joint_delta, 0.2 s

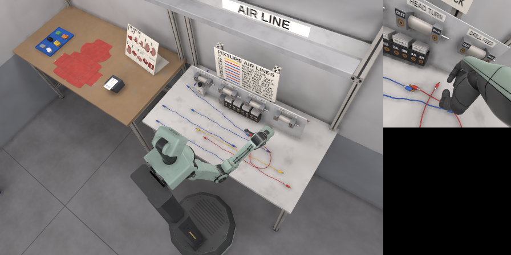R joints 14 20 107 17 -92 -4, 663 -55 124, 2 19 -98, 100 0 2, 12, tips 22 35 129, 23 79 130, 8 52 90, -13 48 80. Torso joints 698. Base. Camera -129 -599 1925, 24 46 -86, 73 -67 -15

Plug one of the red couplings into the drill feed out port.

R482482509452534587499t500500500i500500500m499500500r500499499 B500500500
